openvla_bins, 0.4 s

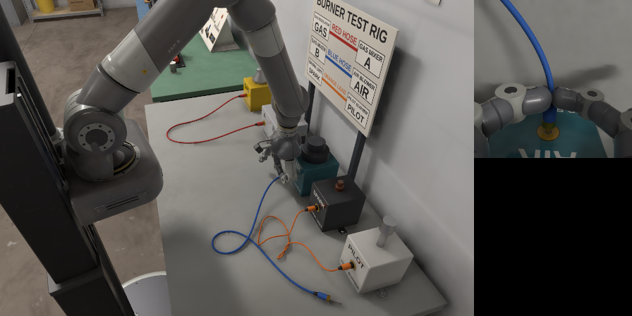R 147 57 1094, 0 78 63, -31 -60 74, 0, tips 0 -14 159, 30 104 173, 0 9 162, -30 94 176. Base. Camera 804, -2 -77 -64

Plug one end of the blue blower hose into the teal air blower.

136 127 130 128 128 128 0 128 128 128 128 128 128 128 128 128 128 128 128 128 128 128
